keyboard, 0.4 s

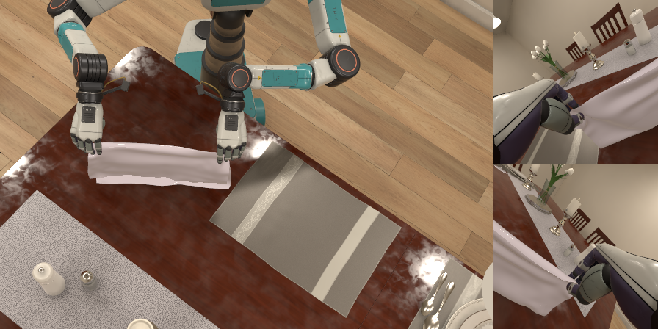R -230 1388 639, -1 96 -26, -1 -26 -96, 0, tips 14 36 122, 21 51 120, 3 49 124, -13 48 120, -28 50 106. L 101 1383 637, 0 97 -26, 1 26 97, 0, tips 18 -45 121, 21 -61 122, 4 -50 124, -12 -49 119, -28 -52 107. Camera 1557, 11 91 40, 99 -12 0

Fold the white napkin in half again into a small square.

R> f1 s1 L> d4
